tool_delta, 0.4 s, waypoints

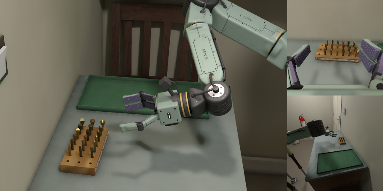R -26 654 1066, -96 27 5, 5 0 100, 110. Base. Camera 790, 2 49 87, 100 -4 0

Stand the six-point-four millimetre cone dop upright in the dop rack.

done
